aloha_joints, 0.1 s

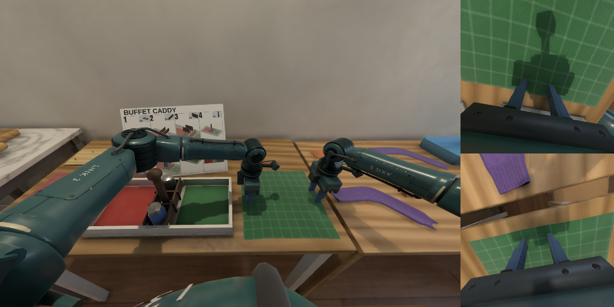R joints 77 38 -89 78 -99 81 -61, 538 -225 24, 0 0 -100, -98 -21 0, 41. L joints 82 14 -98 80 84 -79 -11, 484 21 22, 0 0 -100, -98 -21 0, 41. Torso joints 340. Base. Camera 114 17 501, 78 16 -61, 20 -98 0
[1.432, 0.244, -1.712, 1.397, 1.470, -1.377, -0.189, 0.37, 1.350, 0.663, -1.549, 1.367, -1.722, 1.421, -1.069, 0.37, 0.340, 0.000, 0.000, 0.000]

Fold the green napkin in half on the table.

[1.430, 0.244, -1.712, 1.397, 1.469, -1.375, -0.189, 0.37, 1.347, 0.662, -1.550, 1.365, -1.723, 1.417, -1.071, 0.37, 0.340, 0.000, 0.000, 0.000]
